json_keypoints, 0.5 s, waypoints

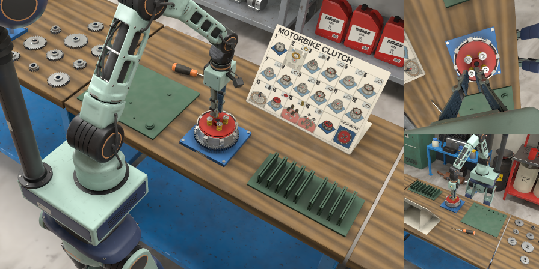R 488 -83 999, 0 0 -100, -100 0 0, 18. Base. Camera -550 -662 2113, 59 36 -72, 56 -83 5
{"arm": {"points": [487.9, -82.4, 1119.4, 507.3, -82.6, 999.5, 469.1, -82.6, 999.4]}, "base": [0.0, 0.0, 0.000]}

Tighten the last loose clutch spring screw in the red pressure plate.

{"arm": {"points": [487.8, -82.5, 1120.3, 492.3, -91.8, 1000.4, 483.7, -73.7, 1000.3]}}
